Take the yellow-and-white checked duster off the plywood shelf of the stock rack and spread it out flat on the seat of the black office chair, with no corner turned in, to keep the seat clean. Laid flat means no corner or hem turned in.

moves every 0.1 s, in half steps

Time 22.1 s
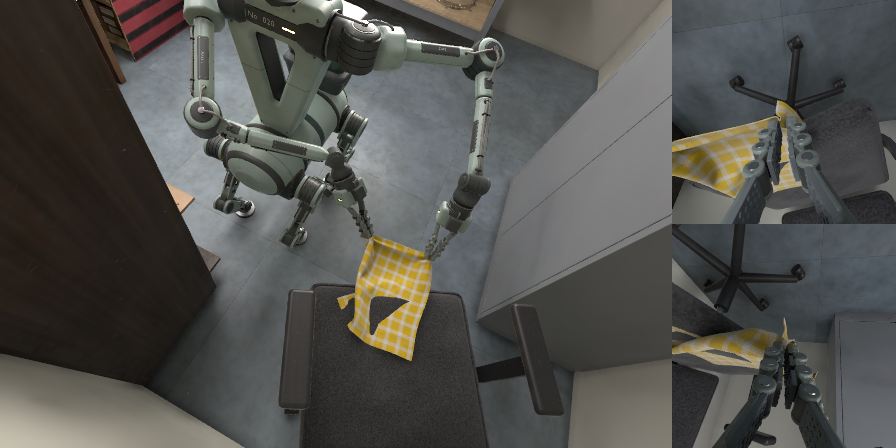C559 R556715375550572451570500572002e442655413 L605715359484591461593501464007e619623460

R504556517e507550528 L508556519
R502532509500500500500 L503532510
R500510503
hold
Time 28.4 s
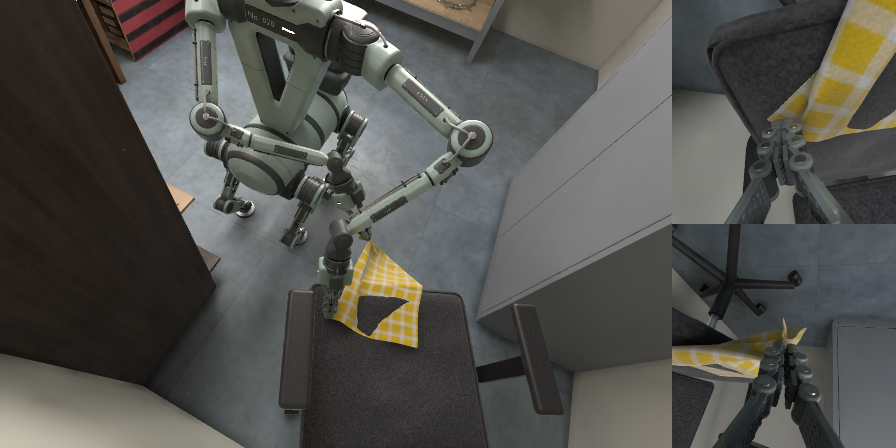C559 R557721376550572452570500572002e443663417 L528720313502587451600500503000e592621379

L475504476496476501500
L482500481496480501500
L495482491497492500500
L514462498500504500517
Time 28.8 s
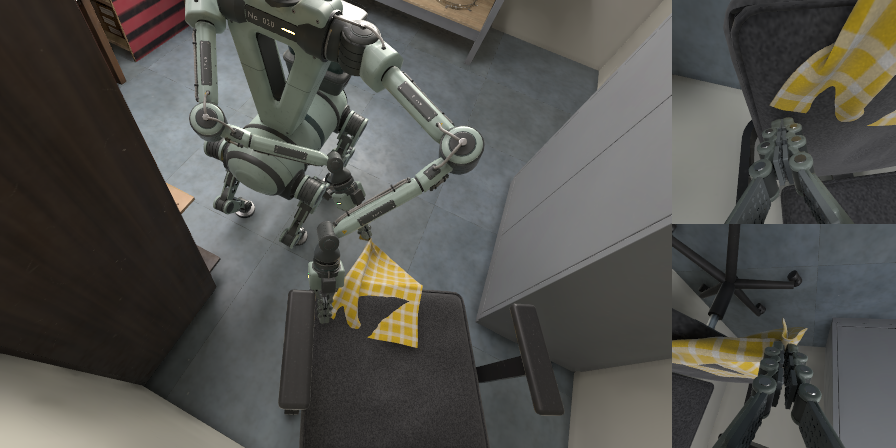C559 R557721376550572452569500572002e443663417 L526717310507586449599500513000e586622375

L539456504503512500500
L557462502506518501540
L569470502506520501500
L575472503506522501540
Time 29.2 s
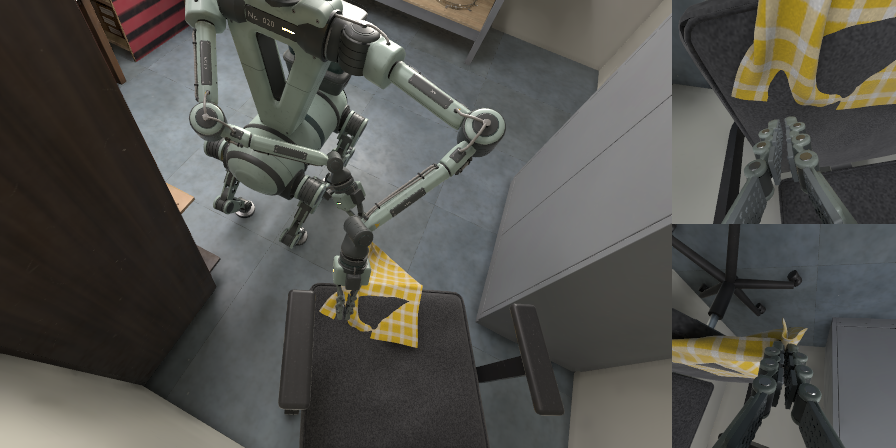C559 R557721376550572452569500572002e443663417 L537710311501588452600500501006e598619386

L579474502507522499540
L582476502507522499540
L574480501507520499540
L558486501507516499535
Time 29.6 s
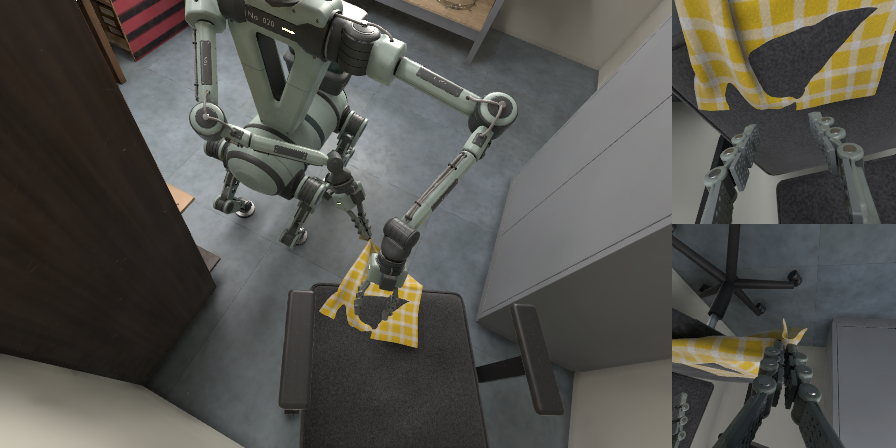C559 R557721376550572452569500572002e443663417 L556704311493590458599500483067e608619400

L531492500503510500500
hold
L502500499
L500502500500500497500
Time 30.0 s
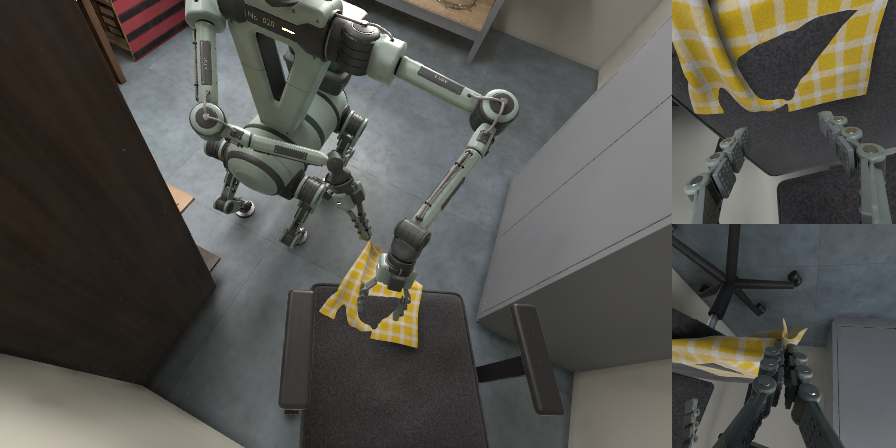C559 R557721376550572452569500572002e443663417 L559703311491591458598501480080e610619402

L500500500
hold
L500500500
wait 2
L499502498
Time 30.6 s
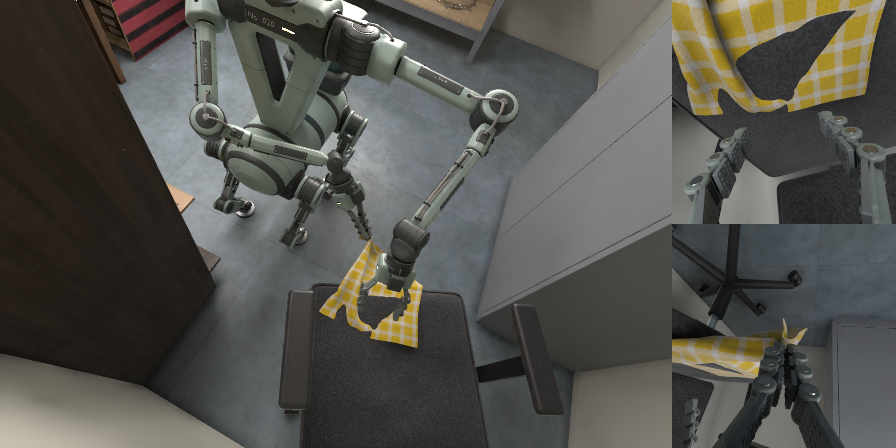C559 R557721376550572452569500572002e443663417 L559703311492591458598500480080e610619402

hold
L500500500
hold
hold
R487496500500502500500
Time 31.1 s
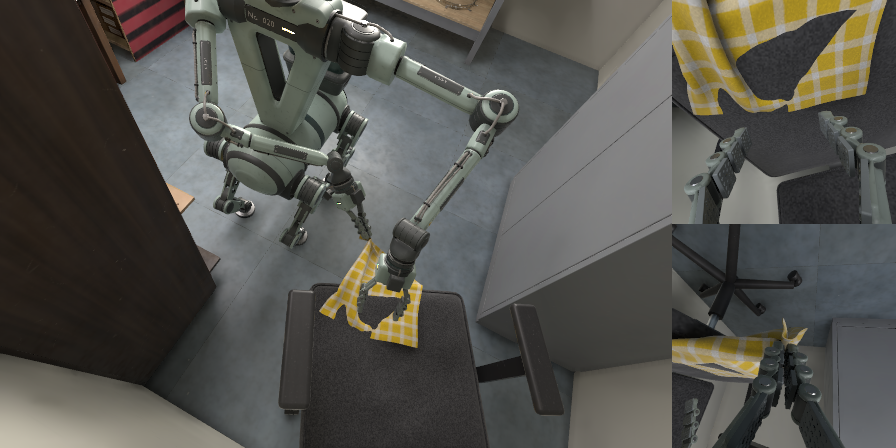C559 R556721376550572452570500572002e443663417 L559703311492591459598500480080e610619402

R472490500500504500500
R462488501500506500500
R457490499500506500500
R453492497500508500500
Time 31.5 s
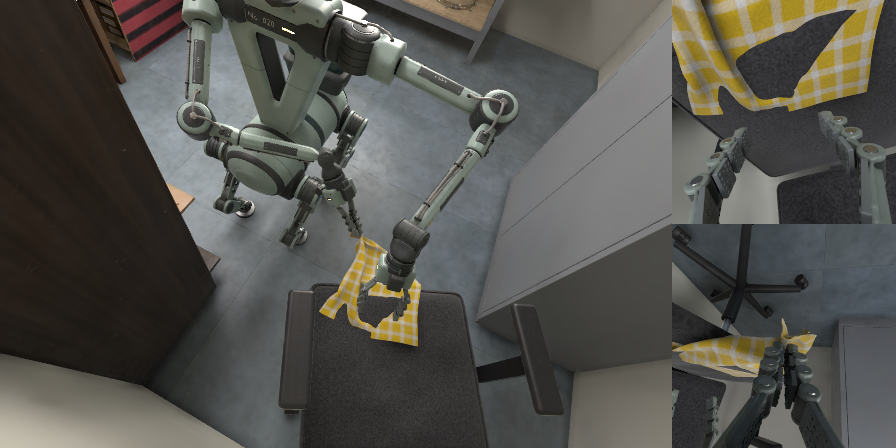C559 R548719376548572449573500568002e436662416 L559703311492591459598500480080e610619402

R453494497500508500500
R455496496500508500500
R455498493500508500500
R461500494500508500500
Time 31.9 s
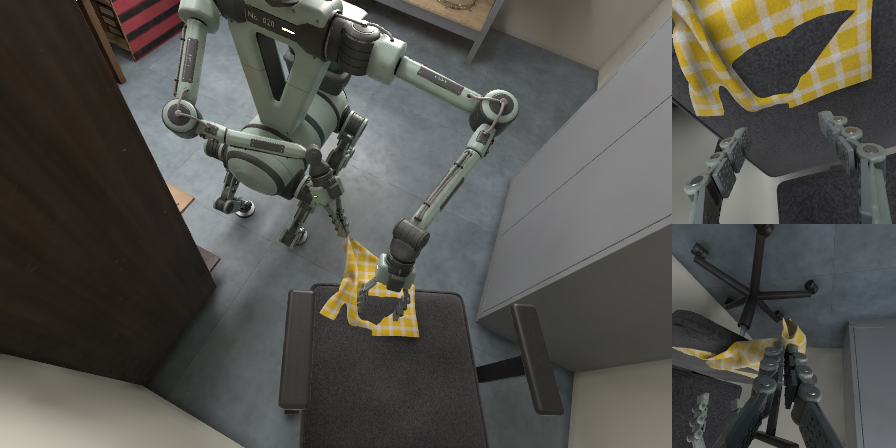C559 R537718375545572446577500564002e427662417 L559703311492591459598500480080e610619402

R468500496501508502500e478506508
R482500497
hold
hold
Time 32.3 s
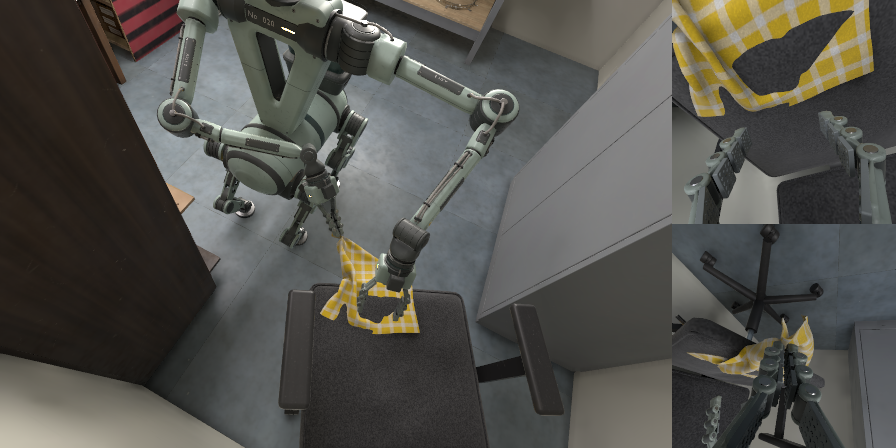C559 R534718375543572445579500562002e424663418 L559703311492591459598500480080e610618402

hold
hold
hold
hold
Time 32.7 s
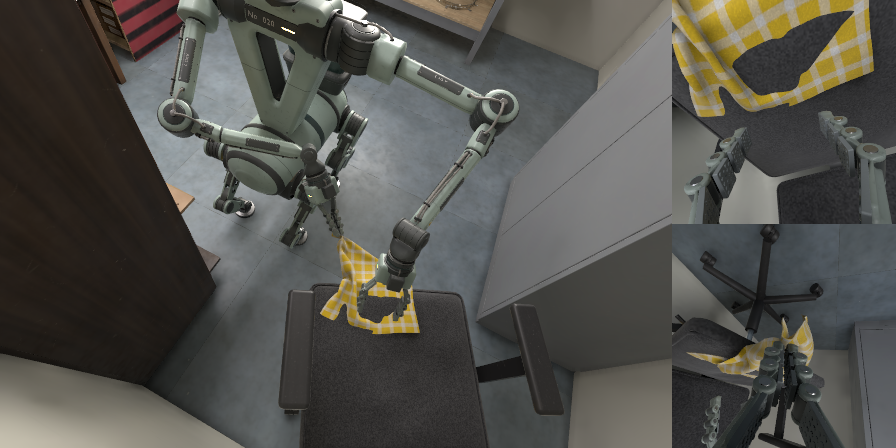C559 R534718375543572445579500562002e424663418 L559703311492591459598500480080e610618402

R503500500
hold
hold
hold
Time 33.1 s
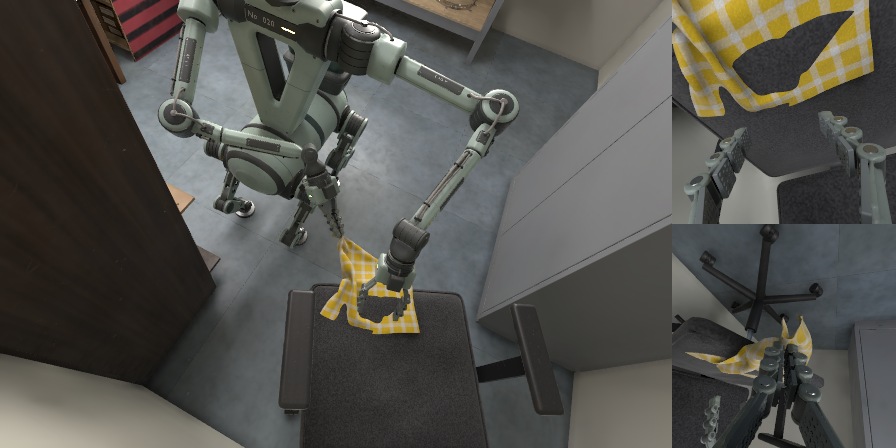C559 R534718375543572445579500562002e424663418 L559703311492591459598500480080e610618402

hold
hold
hold
hold
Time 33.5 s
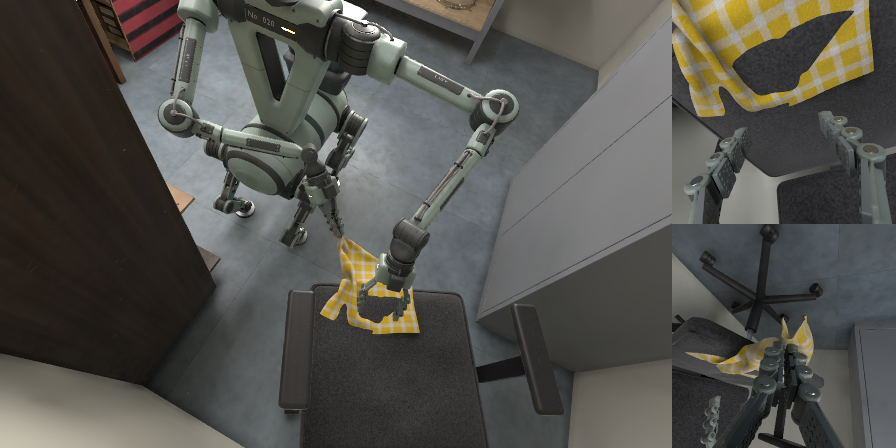C559 R534718375543572445579500562002e424663418 L559703311492591459598500480080e610618402

hold
L477508504497512503460
L454514504494526502460
L447516505493530504460
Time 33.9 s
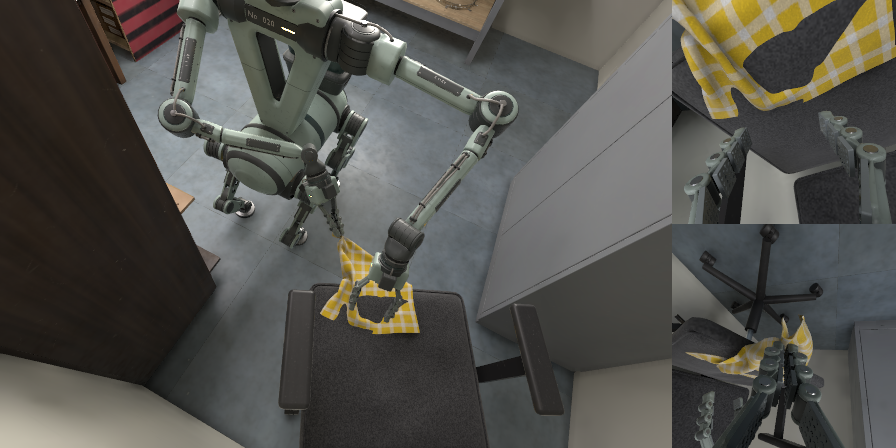C559 R534718375543572445579500562002e424663418 L552705312485589457595500468080e609619401

L447516508493530504500
L447516508493530504500
L447516505494530505460
L448516507494530505460
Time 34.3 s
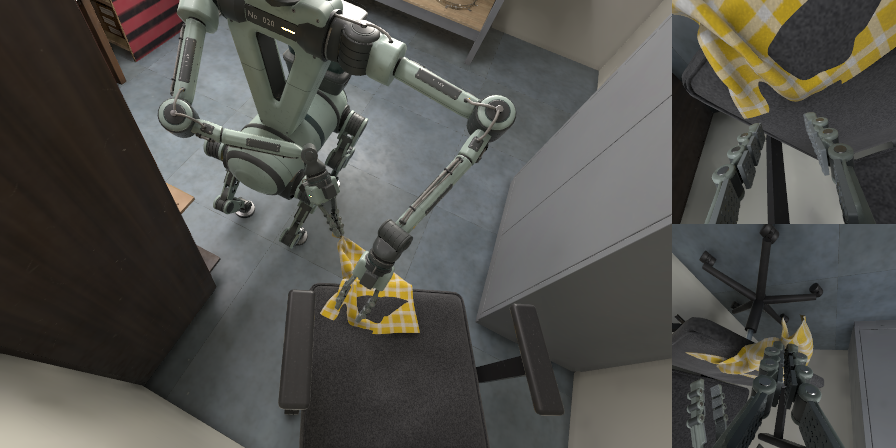C559 R534718375543572445579500562002e424663418 L540709313473586458585501447042e607619398

L450516508493530504460
L451520507494528502460
L459526503497526503500e481498471
L470532502497520503500e480500470
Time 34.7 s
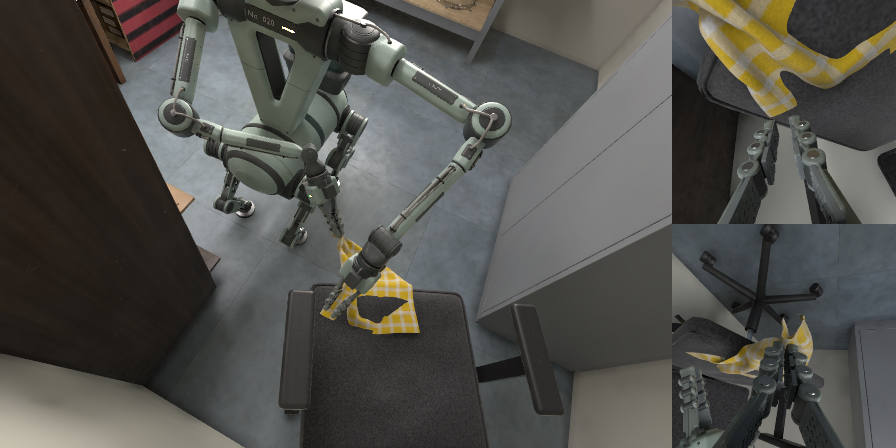C559 R534718375543572445579500562002e424663418 L530714314462584461572500431008e604619393

L482534500498512501500e482502476
L493530501500506500500
L499520498500500500500
R497500500 L499512490500492500500
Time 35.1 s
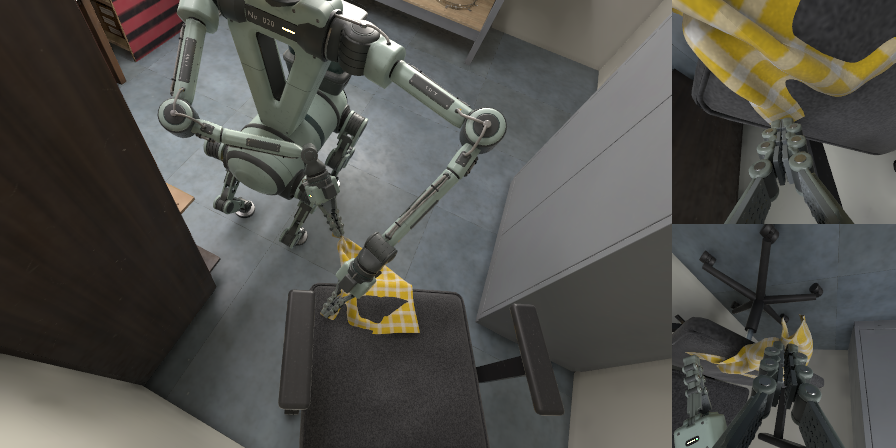C559 R534718375543572445579500562002e424663418 L529720314461584462570500429000e601620389

R494502499 L495504475500484500500
R493502501 L493504464500476500500
R492500499 L494504458500470500500
R491500495 L493504454500470500500
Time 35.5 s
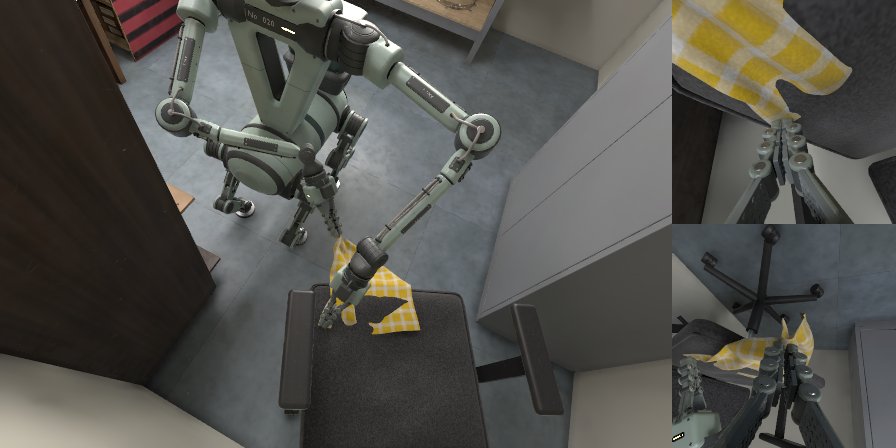C559 R533718375543572445579500562002e423663418 L527720307467584456580500440000e597621384

R488500489500502500500 L494504453502472499500
R486500477500504500500 L496504454502474499500
R484500469500504500500 L497504456499476498500
R486500470 L498504460499480498500
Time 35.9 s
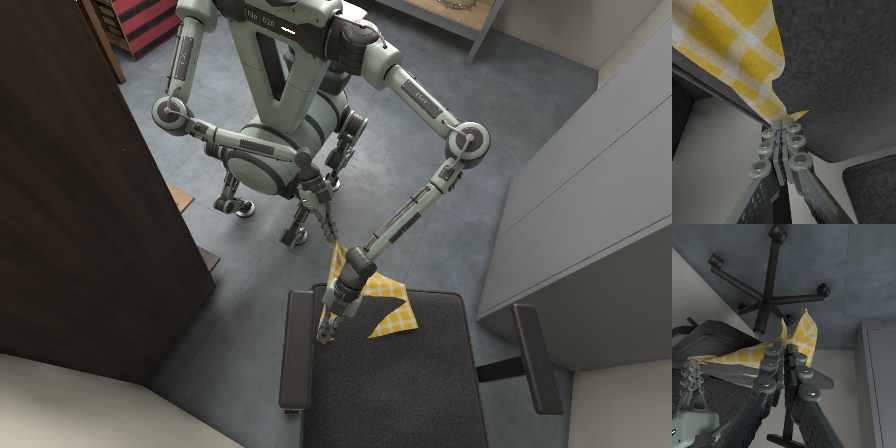C559 R530718370541572444580500560002e421662417 L526720298476584451590500457000e591622379

R490500475500502500500 L499500467500484500500
R497500487 L510484484500488500500
R500500497500502500500 L521464501500492500516e516484513
Re500504503 L537456513502490499500
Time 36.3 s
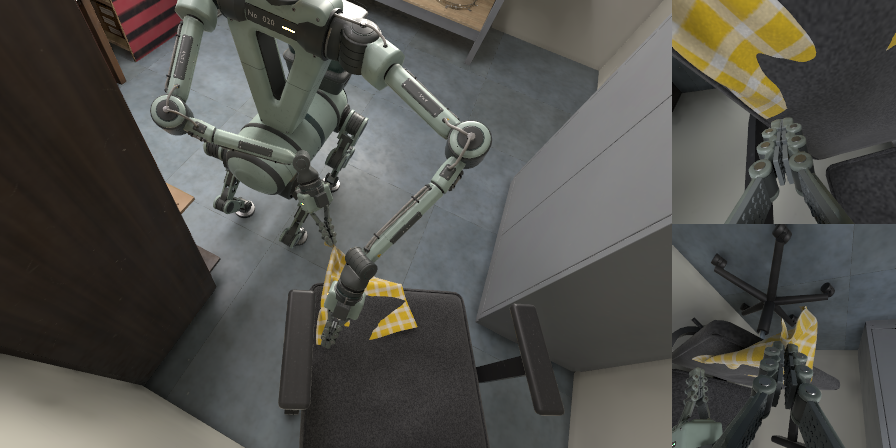C559 R529718367541572444581500559002e421660417 L528716294481584450594500465000e590621378

L554462521506484498540e537482532
L563472526509480498500
L569468526509478498540
R500500500 L577474530510474499540
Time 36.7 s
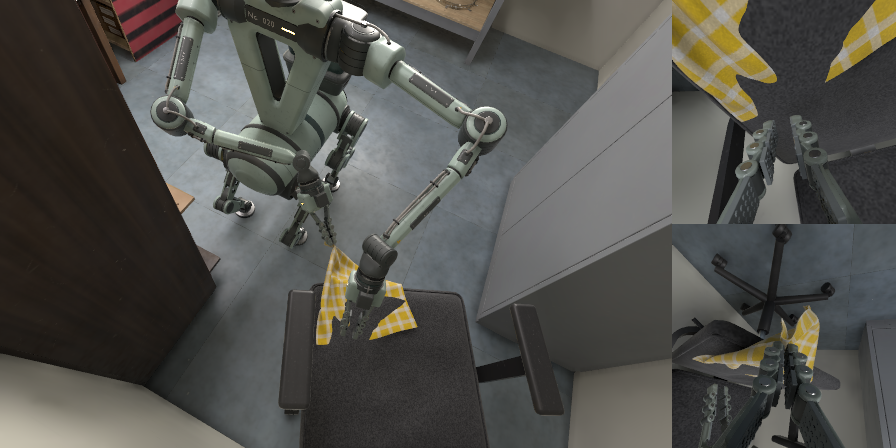C559 R529718367541572444581500559002e421661417 L543707300490588453598501481024e599619387

L577478530512474498540
L567480527510478497540
L555482522507482499535
L531492513504488499500
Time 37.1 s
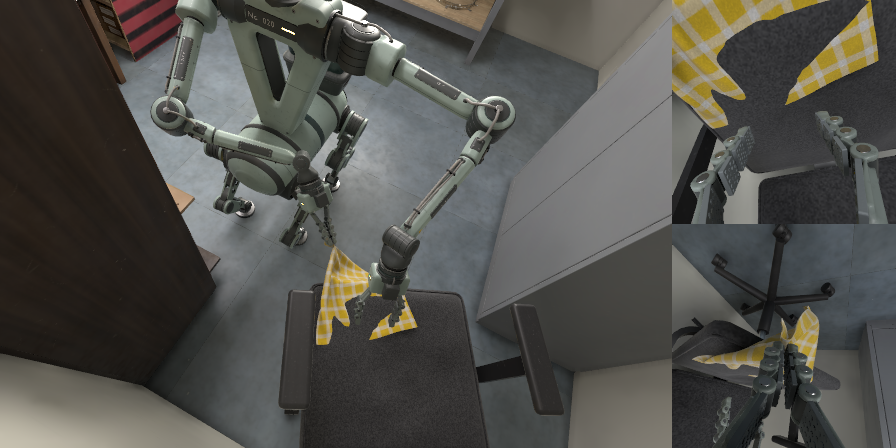C559 R529718367541572444581500559002e421661417 L557703306498590457600501497080e606618396

hold
hold
hold
L488520492500492500504
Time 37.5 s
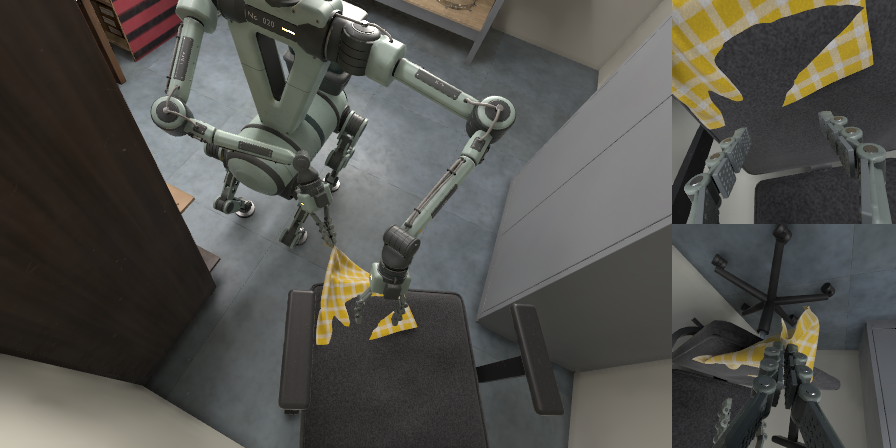C559 R528718367541572444581500559002e421661417 L557704306499591458600500499082e606618396

L479538484500486500509
L473544481500484500500
L473542483500482500504
L476540484500484500500
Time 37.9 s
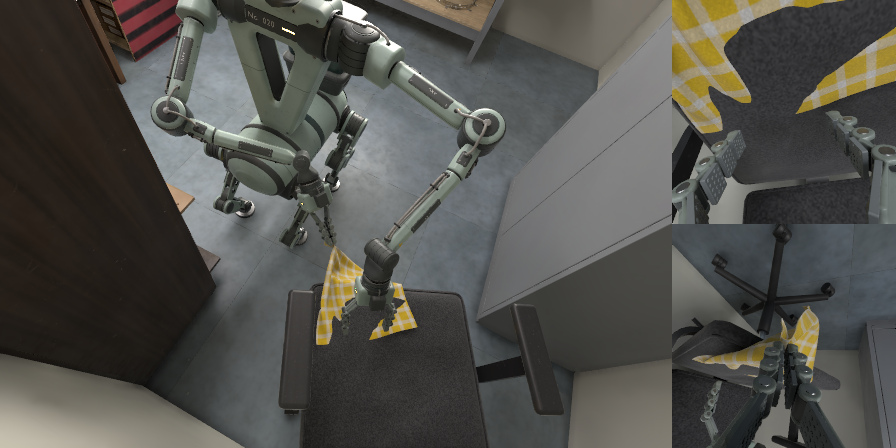C559 R529718367541572444581500559002e421661417 L551714302505591458599500512093e599619386

L483538488500488500500e469502466
L489534493
L496528495500498500500
L500524500500498500500
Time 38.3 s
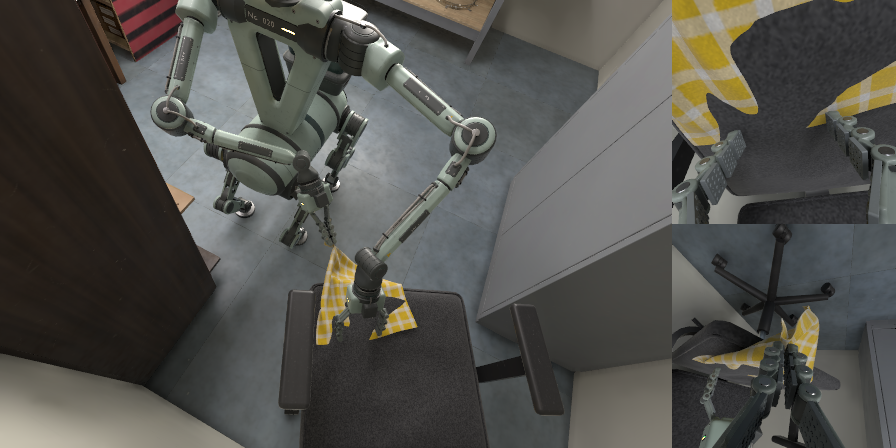C559 R529718367541572444581500559002e421661417 L549720300507591459599500516093e593621380

L500518500
L498510501
hold
hold
hold
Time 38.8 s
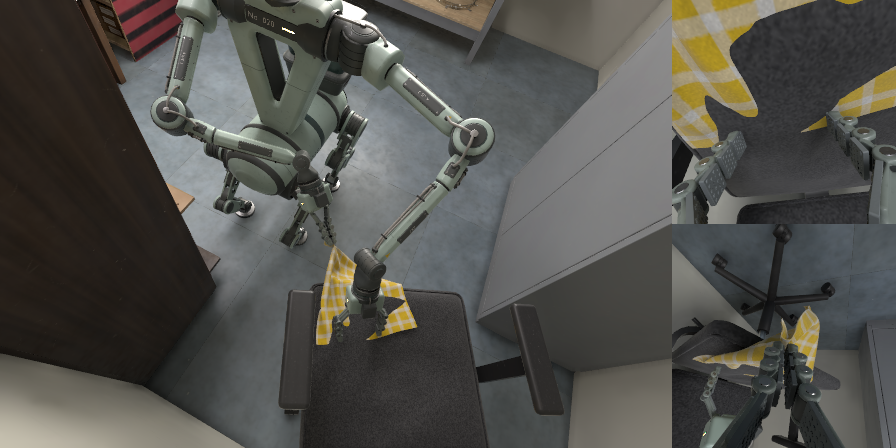C559 R528718367541572444581500559002e421661417 L549721300507591458599500517094e593621380

R500500500500500500538
L501508502
hold
R498498501 L502508499
R494484508 L506506485497502500500
